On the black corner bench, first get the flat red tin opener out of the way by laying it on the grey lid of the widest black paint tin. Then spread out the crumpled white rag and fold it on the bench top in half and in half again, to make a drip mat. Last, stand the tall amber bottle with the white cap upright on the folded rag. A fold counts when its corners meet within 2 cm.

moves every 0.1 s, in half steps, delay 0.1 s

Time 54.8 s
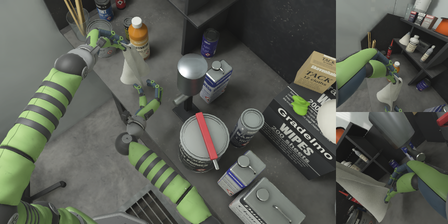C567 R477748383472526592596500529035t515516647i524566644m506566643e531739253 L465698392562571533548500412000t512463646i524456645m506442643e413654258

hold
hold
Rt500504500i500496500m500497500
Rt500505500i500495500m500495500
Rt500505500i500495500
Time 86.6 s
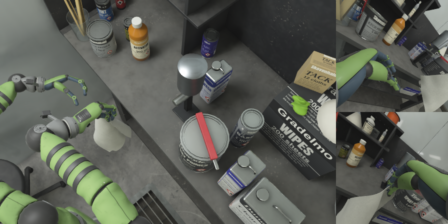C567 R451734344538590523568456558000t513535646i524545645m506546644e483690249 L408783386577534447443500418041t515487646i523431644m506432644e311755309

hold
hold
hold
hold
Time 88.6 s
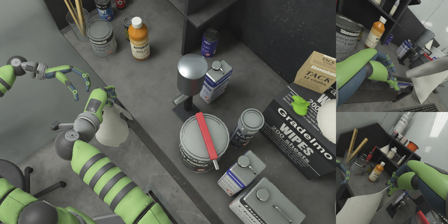C567 R455715350517589541520456587000t513535645i524545645m506547644e509683235 L418757379565540435429501430041t515487646i523431644m506432644e316738315

R519478515500448502500 L519452482501510502500
R519478515501448502500 L521452481501510502500
R520480517501448502500e554554516 L521452481502510500500
R522480520502448500500e549566527 L521452481501510502500
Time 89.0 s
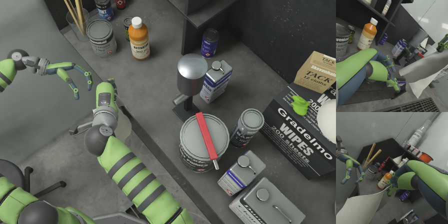C567 R458711354503590544490457590000t513535645i524545645m506547644e521688232 L421749376560542432424501434041t515487646i523431644m506432644e319732317

R522482520500448502500e538574538 L521454481501508502500
R518482517500454502500e523568539 L519460482501508502500
R516486512501464502500e512558536 L514468485502506500500
R509492506502478500500 L509480490
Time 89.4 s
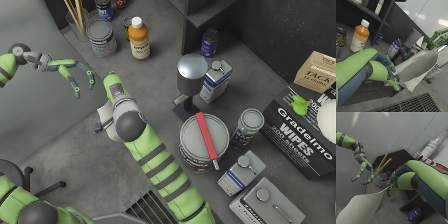C567 R461707358486590542459456580000t512535645i524545645m506547645e529702239 L425740372554544428420500440041t515487646i523431644m506432644e322726319

hold
hold
hold
hold
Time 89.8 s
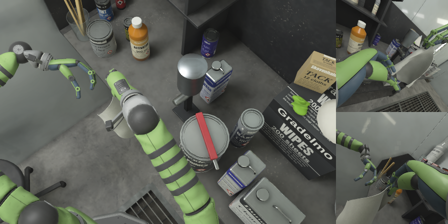C567 R462707359483589541454456577000t512535645i524545645m506547645e529704241 L426738372554544428420500440041t515487646i523431644m506432644e322726319

hold
hold
hold
hold
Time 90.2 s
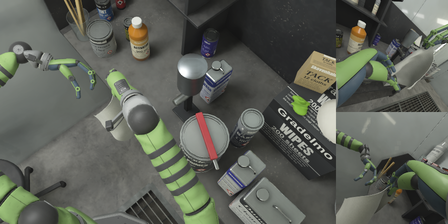C567 R462707359483589541454456577000t512535645i524545645m506547645e529704241 L426738372554544428420500440041t515487646i523431644m506432644e322726319

hold
hold
hold
hold
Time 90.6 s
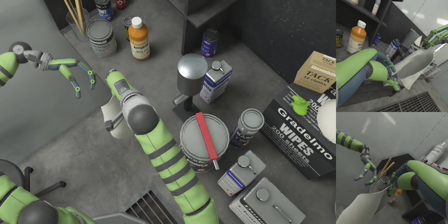C567 R462707359483589541454456577000t512535645i524545645m506547645e529704241 L426738372554544428420500440041t515487646i523431644m506432644e322726319

hold
hold
hold
hold
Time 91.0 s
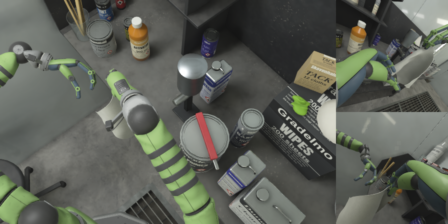C567 R462707359483589541454456577000t512535645i524545645m506547645e529704241 L426738372554544428420500440041t515487646i523431644m506432644e322726319

hold
hold
hold
hold
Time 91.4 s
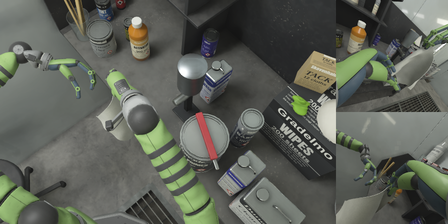C567 R462707359483589541454456577000t512535645i524545645m506547645e529704241 L426738372554544428420500440041t515487646i523431644m506432644e322726319

hold
hold
hold
hold
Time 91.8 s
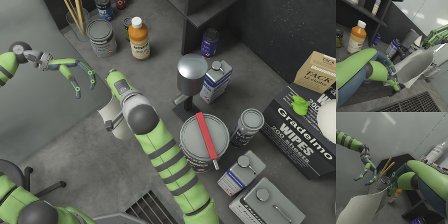C567 R462707359483589541454456577000t512535645i524545645m506547645e529704241 L426738372554544428420500440041t515487646i523431644m506432644e322726319

hold
hold
hold
hold
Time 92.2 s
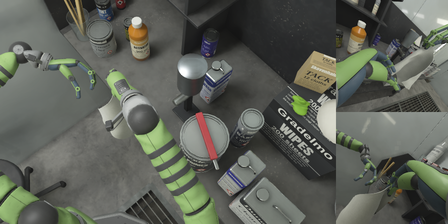C567 R462707359483589541454456577000t512535645i524545645m506547645e529704241 L426738372554544428420500440041t515487646i523431644m506432644e322726319

hold
hold
hold
hold
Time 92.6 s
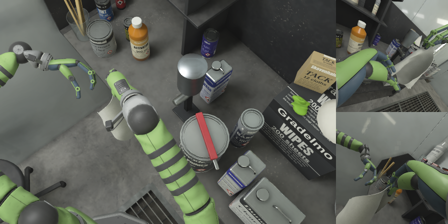C567 R462707359483589541454456577000t512535645i524545645m506547645e529704241 L426738372554544428420500440041t515487646i523431644m506432644e322726319

hold
hold
hold
hold
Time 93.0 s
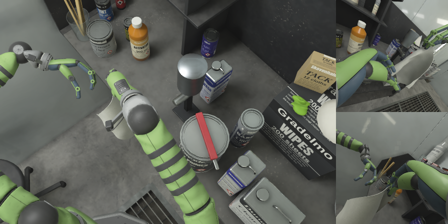C567 R462707359483589541454456577000t512535645i524545645m506547645e529704241 L426738372554544428420500440041t515487646i523431644m506432644e322726319

hold
hold
hold
hold
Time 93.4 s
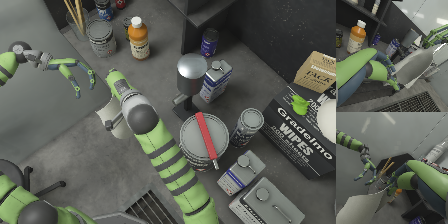C567 R462707359483589541454456577000t512535645i524545645m506547645e529704241 L426738372554544428420500440041t515487646i523431644m506432644e322726319

hold
hold
hold
hold
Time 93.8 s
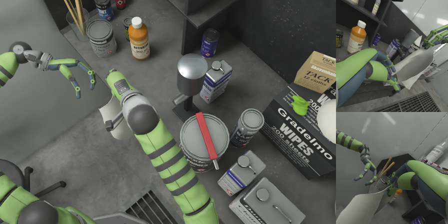C567 R462707359483589541454456577000t512535645i524545645m506547645e529704241 L426738372554544428420500440041t515487646i523431644m506432644e322726319

hold
hold
hold
hold
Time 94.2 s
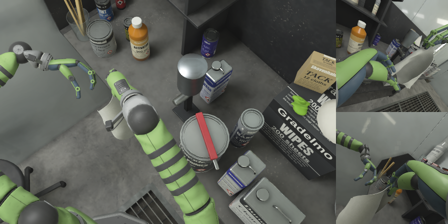C567 R462707359483589541454456577000t512535645i524545645m506547645e529704241 L426738372554544428420500440041t515487646i523431644m506432644e322726319

hold
hold
hold
hold
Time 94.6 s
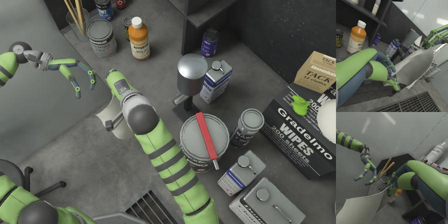C567 R462707359483589541454456577000t512535645i524545645m506547645e529704241 L426738372554544428420500440041t515487646i523431644m506432644e322726319

hold
hold
hold
hold
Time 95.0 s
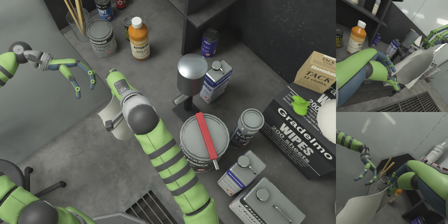C567 R462707359483589541454456577000t512535645i524545645m506547645e529704241 L426738372554544428420500440041t515487646i523431644m506432644e322726319

hold
hold
hold
hold
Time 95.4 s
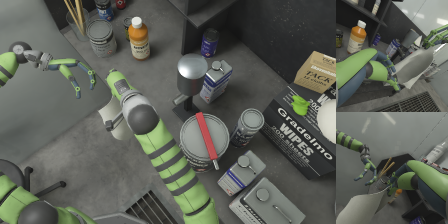C567 R462707359483589541454456577000t512535645i524545645m506547645e529704241 L426738372554544428420500440041t515487646i523431644m506432644e322726319

L513504474502498500500
L528512453503496503500
L542520432505494503500
L547524427505492503500
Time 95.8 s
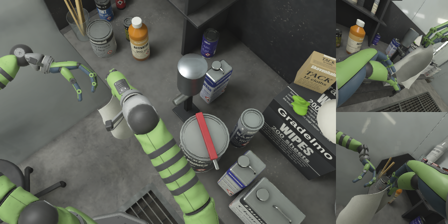C567 R462707359483590541454456577000t512535645i524545645m506547645e529704241 L428740368555545429421500439041t515487646i523431644m506432644e321725317

L546522431
L542518440e490498483
L534512453e495504495
L525508465
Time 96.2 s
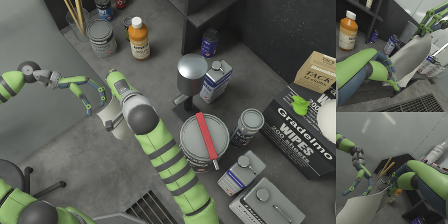C567 R462707359483590541454456577000t512535645i524545645m506547645e529704241 L437744356556547432423501436041t515487646i523431644m506432644e318723312

L514502479
L505500489
hold
hold
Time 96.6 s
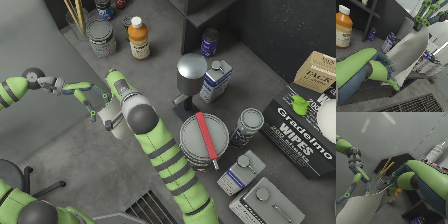C567 R462707359483590541454456577000t512535645i524545645m506547645e529704241 L440746352556547432423501436041t515487646i523431644m506432644e318723311

hold
Lt500496500i500504500m500504500
Lt500495500i500505500m500505500
Lt500495500m500505500
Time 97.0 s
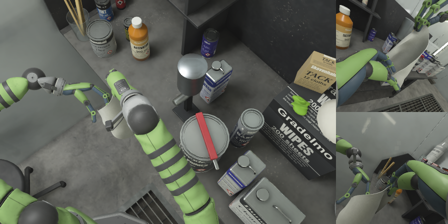C567 R462707359483590541454456577000t512535645i524545645m506547645e529704241 L440746352556547432423501436039t515486646i523432644m506433644e318723311

Lt499495500i500505500m500505500
Lt499495500i500505500m500505500
Lt500495500i500505500m500505500
Lt500495500i500505500m500505500
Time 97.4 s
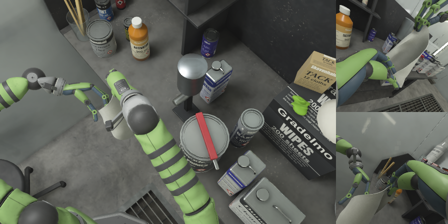C567 R462707359483590541454456577000t512535645i524545645m506547645e529704241 L440746352556547432423501436025t515479647i523439644m506440644e318723311

Lt500495500i500505500m500505500
Lt500495500i500505500m500505500
Lt500495500i500505500m500505500
Lt500496500i500505500m500505500
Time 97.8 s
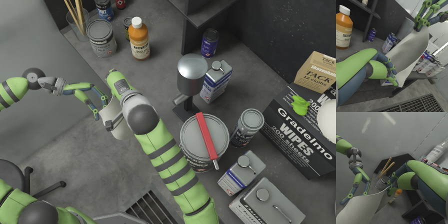C567 R462707359483590541454456577000t512535645i524545645m506547645e529704241 L440746352556547432423501436013t515473647i523445644m506446644e318723311

Lt500496499i500505500m500505500
Lt500496499i500505500m500505500
Lt500496499i500505500m500505500
Lt500495500i500506500m500505500
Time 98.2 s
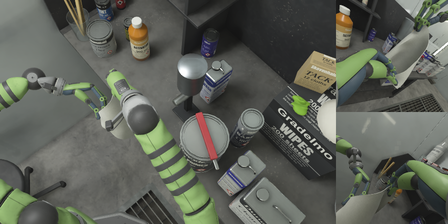C567 R462707359483590541454456577000t512535645i524545645m506547645e529704241 L440746352556547432423501436002t515468646i523451644m506452644e318723311

Lt500499500i499507499m500506499
Li499504499m500502499
Lt500492499i498505497m500503497
Lt501485499i497507496m499505497
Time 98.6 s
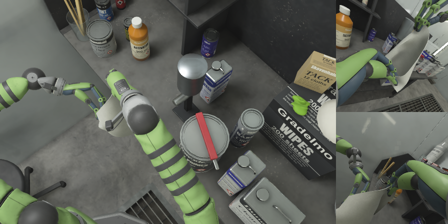C567 R462707359483590541454456577000t512535645i524545645m506547645e529704241 L440746352556547432423501436000t515469646i524455645m506455645e318723311

Lt501482499i497510495m499506497
hold
Lm500507496
Lt502484498
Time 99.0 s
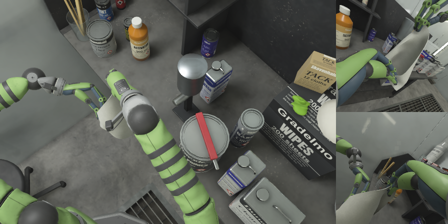C567 R462707359483590541454456577000t512535645i524545645m506547645e529704241 L440746352556547432423501436000t514467646i523454644m506454645e318723311

hold
hold
hold
hold
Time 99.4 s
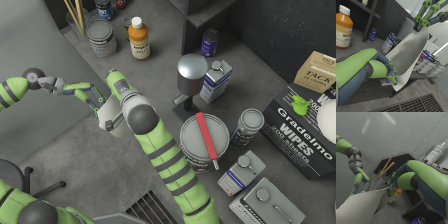C567 R462707359484589541454456577000t512535645i524545645m506547645e529704241 L440746352556547432423501436000t514467646i523455644m507454644e318723311

hold
hold
L499498496
hold
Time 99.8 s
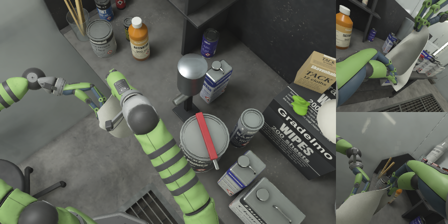C567 R462707359484589541454456577000t512535645i524545645m506547645e529704241 L440746352556547432423501436000t514467646i523455644m507454644e318723311

hold
hold
hold
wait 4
R499508487500512500500 L496494507506500508500
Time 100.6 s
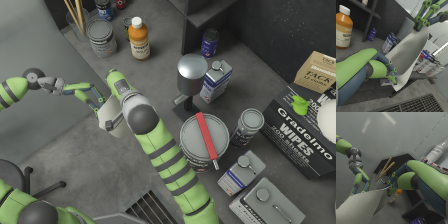C567 R462707359484589541454456577000t512535645i524545645m506547645e529704241 L440746352556547432423501436000t514467646i523455644m507454644e318723311

R497518479500528500500 L491488520515500516500
R496530468500544500500 L483482533524502527500
R495540464500552500500e481426452 L480480540531502533500
R493546463500556500500e466432463 L478480546534502535500
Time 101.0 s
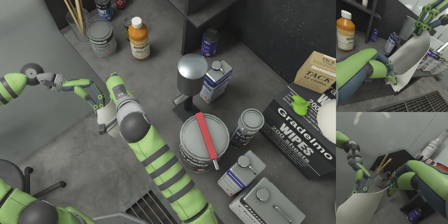C567 R462711356492590544470456585000t513535645i524545645m506547645e528693232 L438744357550560437423498437000t514467646i523455644m507454644e322712310

R494548466500558500500e456446479 L480480548534502535500
R493548469500560500500e446456495 L480484547534504535500
R495550472500560500500e439470512 L482488545534502535500
R494552474500560500500e436480525 L488492538534502535500
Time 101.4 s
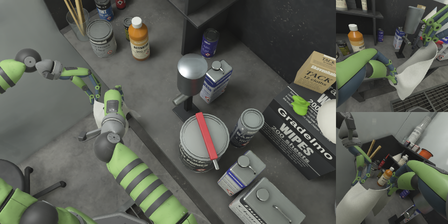C567 R462720351506590544499456590000t513535645i524545645m506547645e522686229 L434743366535580451422495437000t514467646i523455644m507454644e329701310

R494556476500560500500e431492536 L492496531534502537500
R493558478500560498500e424502547 L495498528534504537500
R493562480499560498500e420514554 L496502526534504535500
R490564483499560498500e417524560 L496502526534502535500
